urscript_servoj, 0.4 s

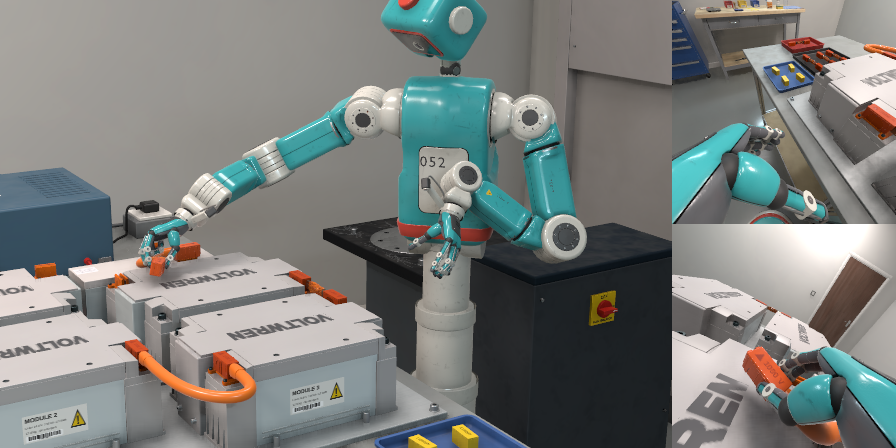R joints -6 61 10 87 27 -37 75, 364 -440 1010, 53 7 -84, 51 -82 25, 12, tips 20 22 80, 15 45 83, 3 41 81, -7 28 37, -14 28 33. L joints 18 22 -66 145 -16 -105 128, 242 -5 1020, 34 -66 -67, -70 -66 29, 63, tips 10 8 81, 14 -69 82, 3 -70 83, -8 -70 80, -19 -69 68. Torso joints 474. Camera 2035 300 1588, -93 -24 -27, -25 97 0
servoj([-0.1027, 1.0623, 0.1660, 1.5197, 0.4686, -0.6535, 1.3145]) # right
rq_move(208) # right
set_thumb([0.020, 0.022, 0.080]) # right
set_index([0.015, 0.045, 0.083]) # right
set_middle([0.003, 0.041, 0.081]) # right
set_ring([-0.007, 0.028, 0.037]) # right
set_little([-0.014, 0.028, 0.033]) # right
servoj([0.3063, 0.3889, -1.1451, 2.5256, -0.2731, -1.8308, 2.2392]) # left
rq_move(0) # left
set_thumb([0.010, 0.008, 0.081]) # left
set_index([0.014, -0.069, 0.082]) # left
set_middle([0.003, -0.070, 0.083]) # left
set_ring([-0.008, -0.070, 0.080]) # left
set_little([-0.019, -0.069, 0.068]) # left
set_torso([0.474])

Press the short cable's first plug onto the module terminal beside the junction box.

servoj([-0.0274, 0.9288, 0.1614, 1.6039, 0.1525, -0.8370, 1.4275]) # right
rq_move(255) # right
set_thumb([0.015, 0.056, 0.054]) # right
set_index([0.013, 0.022, 0.071]) # right
set_middle([0.003, 0.024, 0.070]) # right
servoj([0.3088, 0.3884, -1.1401, 2.5208, -0.2669, -1.8276, 2.2387]) # left
